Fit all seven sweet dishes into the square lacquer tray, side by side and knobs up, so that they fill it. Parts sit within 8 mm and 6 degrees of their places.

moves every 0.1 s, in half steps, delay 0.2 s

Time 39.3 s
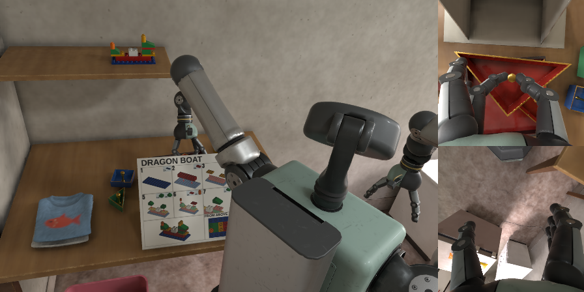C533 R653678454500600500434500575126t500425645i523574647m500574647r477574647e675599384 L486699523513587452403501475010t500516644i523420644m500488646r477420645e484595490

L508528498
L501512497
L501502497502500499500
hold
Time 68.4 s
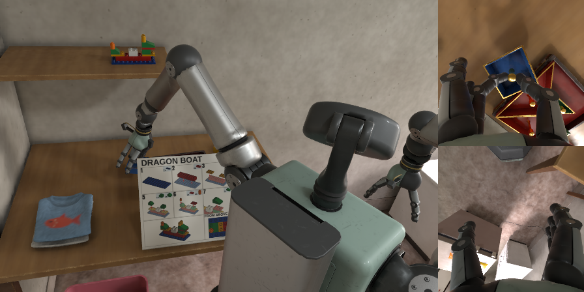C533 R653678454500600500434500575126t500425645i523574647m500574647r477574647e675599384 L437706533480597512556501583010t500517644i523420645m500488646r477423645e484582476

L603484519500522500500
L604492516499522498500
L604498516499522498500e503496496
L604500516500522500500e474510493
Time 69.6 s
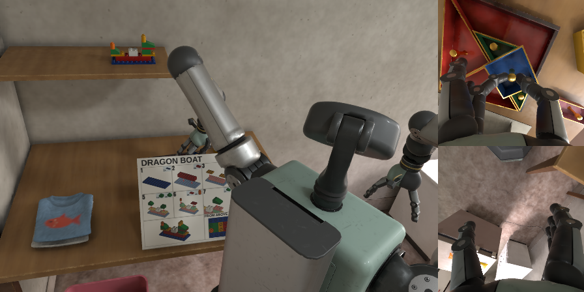C533 R653678454500600500434500575126t500425645i523574647m500574647r477574647e675599384 L495707545485597518583502555010t500516644i523420645m500488646r477423645e484585479

hold
hold
hold
L499502498498498501500
L500506500499498503500
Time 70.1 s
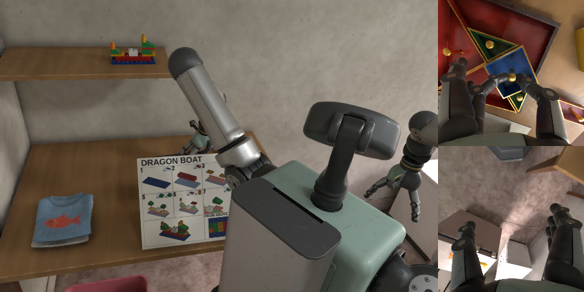C533 R653678454500600500434500575126t500425645i523574647m500574647r477574647e675599384 L496709545486597518584502555010t500516644i523420645m500488646r477423645e484586481

L502512499
L501518497
L498522496
L498522496
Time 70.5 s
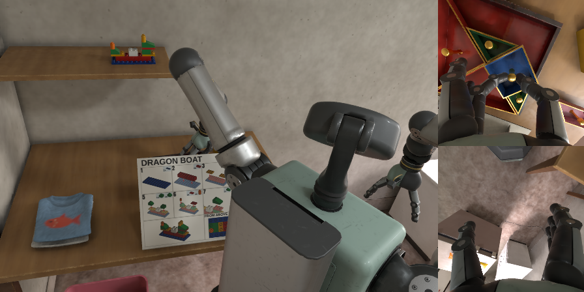C533 R653678454500600500434500575126t500425645i523574647m500574647r477574647e675599384 L496710545484597518583504555010t500516644i523420645m500488646r477423645e484588483

L499518498500500500500
L501516497
L501512497
L499508498
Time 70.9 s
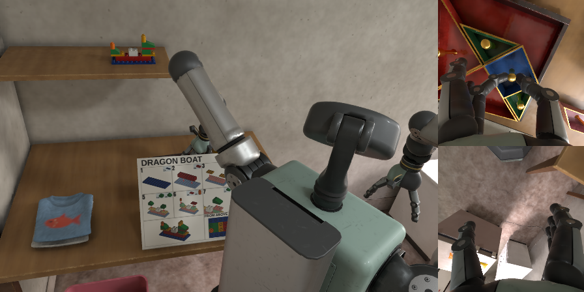C533 R653678454500600500434500575126t500425645i523574647m500574647r477574647e675599384 L495716545484597517583504556010t500516644i523420645m500488646r477423645e484591485

hold
hold
hold
L499502498t500493498m500511496
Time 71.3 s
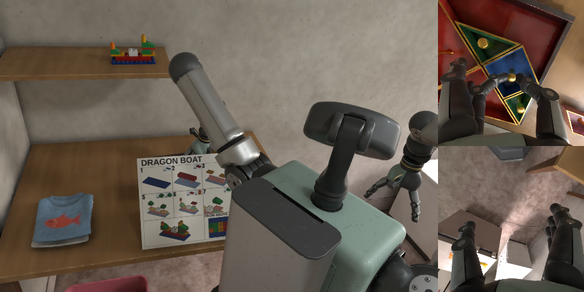C533 R653678454500600500434500575126t500425645i523574647m500574647r477574647e675599384 L496718545484597517583504556010t500516644i523420645m500488646r477423645e483592487

Lt500498499m500504499
Lt500501500m500499500
L499500498
Lt500501500
L501494497t500501500m500499500
L500482496t500504500i500496498m500496500r500495498
L501468497t500508500i500490494m500490500r500489495
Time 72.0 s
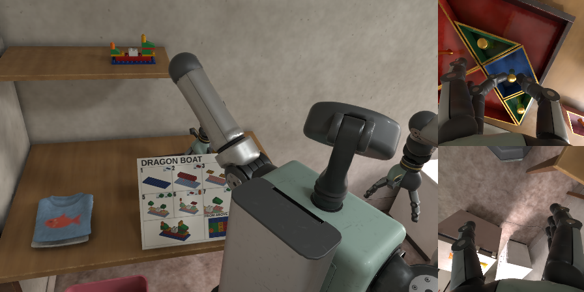C533 R653678454500600500434500575126t500425645i523574647m500574647r477574647e675599384 L496718546484597517583504556014t500518644i523420645m500486646r477423645e483592487

L505460497t500511500i500488493m500488500r500487493
L514458497500498500500i500488492r500484490
L536462500500488500500t500505500i500490493r500486490
L560468504499474498500t500501500i500495496r500489492
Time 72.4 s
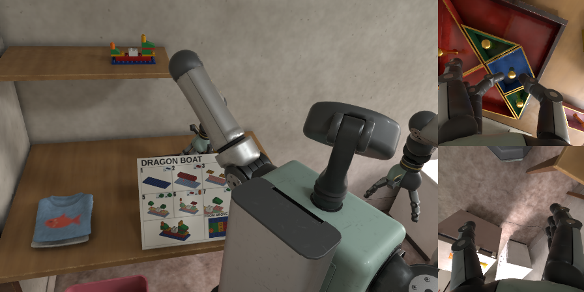C533 R653678454500600500434500575126t500425645i523574647m500574647r477574647e675599384 L496712545484597517583504556028t500524644i523411640m500478646r477414641e484589484

L583476506499458498500i500495496
L597482506501444497500i500496496r500496497
L603488506501436497500i500495496
L603490506502436499500
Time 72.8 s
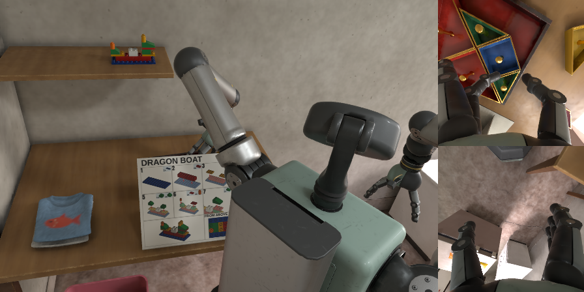C533 R653678454500600500434500575126t500425645i523574647m500574647r477574647e675599384 L508706546482597514571503570038t500529644i523402634m500473647r477399631e488588487

L602492504504442503500e581514556
L605494500505448502500i500496497e590506548
L603498497504470500500
L598500497502488499500
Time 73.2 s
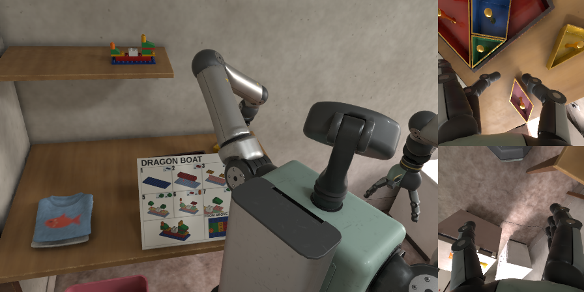C533 R653678454500600500434500575126t500425645i523574647m500574647r477574647e675599384 L530704548477597506532502595037t500529644i523400631m500473646r477397629e502592500

L583504497
L565506497e544522523
L544508499e526524521
L526508499e520516513
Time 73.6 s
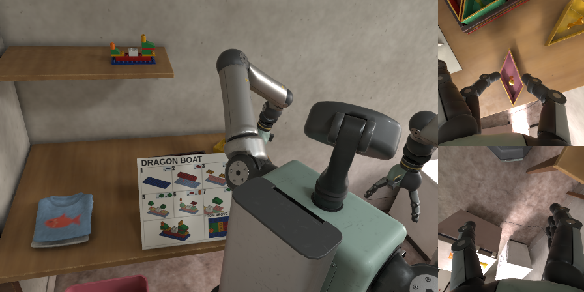C533 R653678454500600500434500575126t500425645i523574647m500574647r477574647e675599384 L551704548476597504518500598037t500529644i523397629m500473646r477397629e519593506

L513502498
hold
hold
L498498496
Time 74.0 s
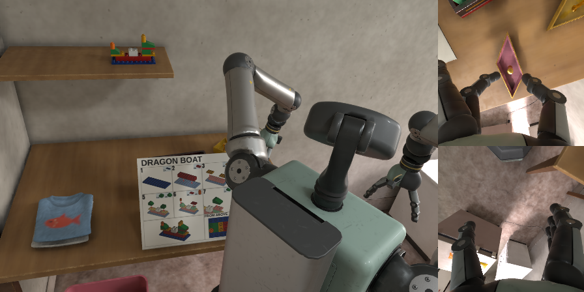C533 R653678454500600500434500575126t500425645i523574647m500574647r477574647e675599384 L558706548476597504518500598037t500529644i523397629m500473646r477397629e523596508

hold
hold
hold
L500510496t500497500m500503500
L500524496t500496500m500505500
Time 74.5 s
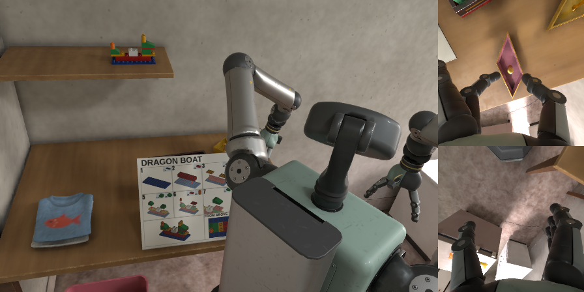C533 R653678454500600500434500575126t500425645i523574647m500574647r477574647e675599384 L558706548476597504518500598037t500529644i523397629m500473646r477397629e523596508

L500536496
L502540495t500496500m500505500
L501538497t500496500m500505500
L499534498t500496500m500505500
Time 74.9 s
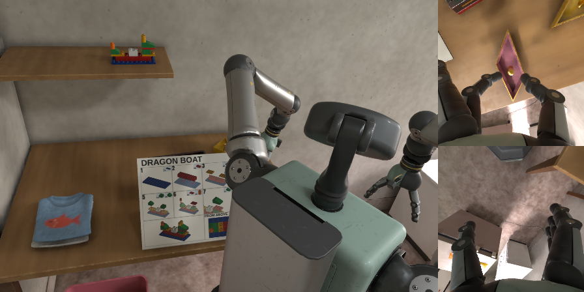C533 R653678454500600500434500575126t500425645i523574647m500574647r477574647e675599384 L559711547476597504518500598031t500526644i523397629m500477646r477397629e524598510

L499522498t500496500m500505500
L500510496t500496500m500505500
L500502496t500496500m500505500
Lt500496500m500505500
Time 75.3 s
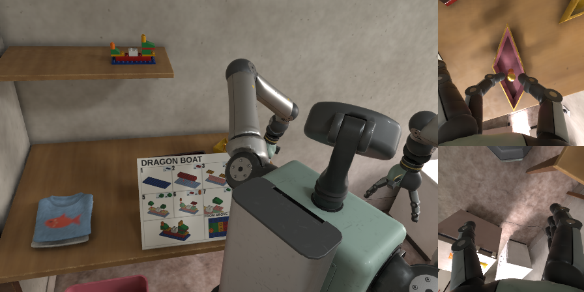C533 R653678454500600500434500575126t500425645i523574647m500574647r477574647e675599384 L559719547476597504518500598021t500521644i523397629m500483647r477397629e526602512

Lt500496501m500505500
Lt500501501m500501500
Lt500497499i500502502m500507497r500502501
Lt500493497i500506505m500513494r500505505
L499490498t500490496m500516493r500506505
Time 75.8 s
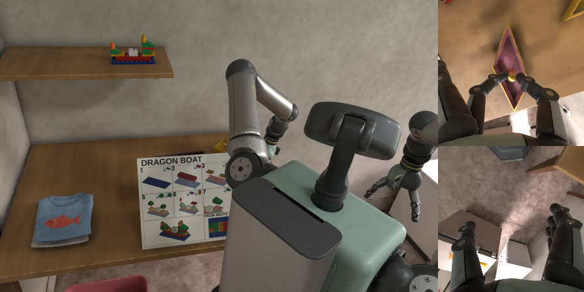C533 R653678454500600500434500575126t500425645i523574647m500574647r477574647e675599384 L559719547476597504518500598013t500518645i523397629m500487647r477397629e526602512

L499480498i500506505r500506505
L501466497t500490496i500506505m500515493r500506505
L500458496i500506505r500507505
L499456498i500507505r500507505
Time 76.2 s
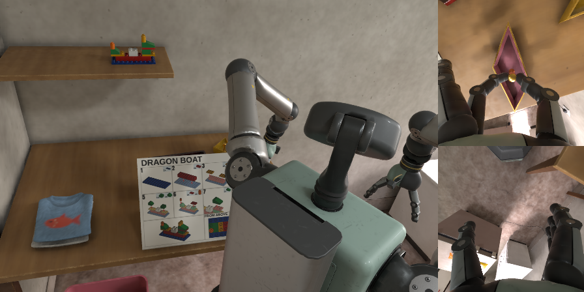C533 R653678454500600500434500575126t500425645i523574647m500574647r477574647e675599384 L559718547476597504518500598011t500517645i523403634m500489646r477403634e525602512

L499464498t500490496r500506504
L499478498r500506504
Li500504502r500505503
hold
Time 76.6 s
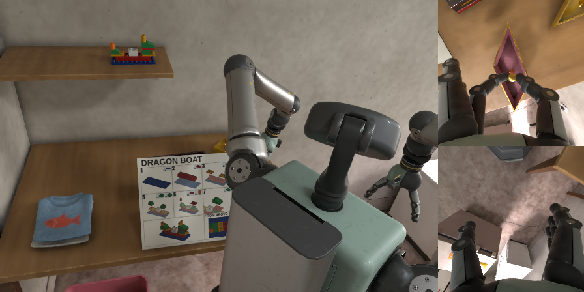C533 R653678454500600500434500575126t500425645i523574647m500574647r477574647e675599384 L559709547477597504518500598010t500517644i523411640m500489646r477411640e523597509

Li500504502
Li500505502r500502501
hold
L499494498i500505502m500515494r500502501
L496484500i500504502
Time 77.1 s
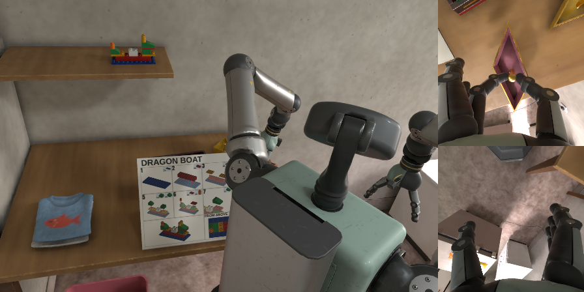C533 R653678454500600500434500575126t500425645i523574647m500574647r477574647e675599384 L559709547476597504518500598010t500517644i523417643m500489646r477416643e523597509

L489474505
L472472516
L451480528
L429492541
